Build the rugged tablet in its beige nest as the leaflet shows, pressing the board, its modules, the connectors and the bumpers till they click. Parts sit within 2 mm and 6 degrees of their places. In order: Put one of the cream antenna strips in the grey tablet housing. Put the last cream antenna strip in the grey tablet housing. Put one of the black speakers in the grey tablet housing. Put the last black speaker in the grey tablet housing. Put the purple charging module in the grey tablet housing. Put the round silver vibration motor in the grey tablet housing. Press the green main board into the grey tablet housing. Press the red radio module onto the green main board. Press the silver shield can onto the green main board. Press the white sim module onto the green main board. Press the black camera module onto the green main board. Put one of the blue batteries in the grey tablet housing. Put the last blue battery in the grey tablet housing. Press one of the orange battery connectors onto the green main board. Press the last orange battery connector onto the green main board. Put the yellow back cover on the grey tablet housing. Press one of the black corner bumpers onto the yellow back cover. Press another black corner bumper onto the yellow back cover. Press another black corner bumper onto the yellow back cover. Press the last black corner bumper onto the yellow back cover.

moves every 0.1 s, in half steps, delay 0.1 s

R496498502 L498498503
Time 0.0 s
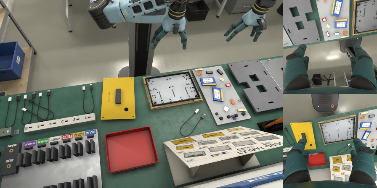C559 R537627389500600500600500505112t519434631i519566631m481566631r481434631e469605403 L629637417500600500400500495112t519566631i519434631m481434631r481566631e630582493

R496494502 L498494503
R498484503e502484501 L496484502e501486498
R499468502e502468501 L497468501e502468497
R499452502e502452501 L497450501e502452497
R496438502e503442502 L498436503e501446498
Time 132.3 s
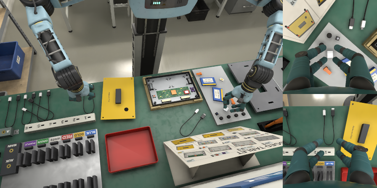C559 R444674349494597524597500522031t519476631i519524631m481524631r481476631e413593399 L625692349484597479421500561015t519516629i519485628m481487628r481514628e650598423

hold
hold
Lm500498501
hold
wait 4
L499514502
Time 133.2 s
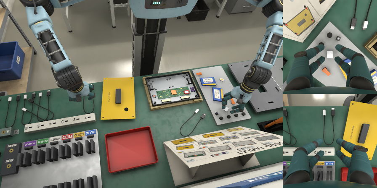C559 R444674349494597524597500522031t519476631i519524631m481524631r481476631e413593399 L625693349485597479419500559026t519521631i519479631m481479631r481521631e650598423

L501528503500498500500
L502536501
L502534501
L499526502
L499516502500500500500
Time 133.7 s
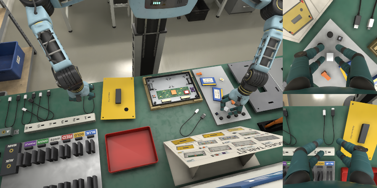C559 R444674348494597524597500522031t519476631i519524631m481524631r481476631e413593399 L625699349485597479419500559026t519521631i519479631m481479631r481521631e649601421

hold
L501502503
hold
Lt500495500i500504500m500505500r500495500
hold
Lt500495500i500504500m500505500
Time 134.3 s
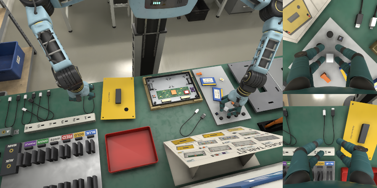C559 R444674349494597524597500522031t519476631i519524631m481524631r481476631e413593399 L625700349485597479419500559023t519519631i519480631m481481631r481519631e648602421

Lt500495500i500504500m500505500r500495500
Lt500495500i500504500m500505500r500496500
Lt500495500i500504500m500505500r500495500
Lt500495500i500504500m500505500r500495500
Lt500495500i500504500m500505500r500495500
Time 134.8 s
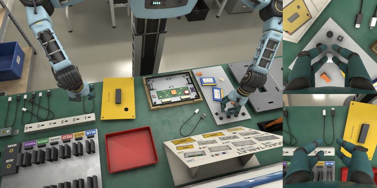C559 R444674349494597524597500522031t519476631i519524631m481524631r481476631e413593399 L625700349485597479419500559009t519511631i519486631m481487631r481513631e648602421

Lt500495500i500504500m500506500r500495500
Lt500495500i500504501m500506500r500495500
Li500504501m500506500r500499500
Li500505500m500501499
Lt500498499i500502499m500505498r500496498
Lt500491495i500513493m500516492r500484493
Lt500480488i500528482m500531481r500469481
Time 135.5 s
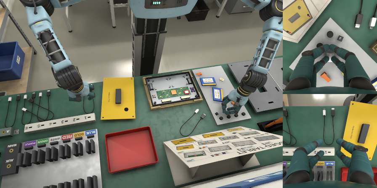C559 R444674349494597524597500522031t519476631i519524631m481524631r481476631e413593399 L625700349485597479419500559000t519504631i519493631m481491632r481511632e648602421

Lt500472480i500539467m500543465r500457466
Lt500471479i500541465m500545461r500455462
L499498502t500472479i500540464
L499492502
L499478502
L501462503
L501454503
L501456503
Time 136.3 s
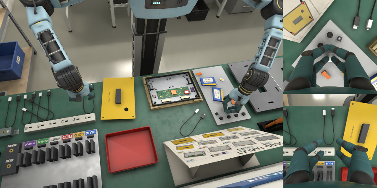C559 R444674348494597524597500522031t519476631i519524631m481524631r481476631e413593399 L625696349485597479419500558000t519502629i519493630m481491632r481511632e649600422

L501466503
hold
L499492502
hold
hold
hold
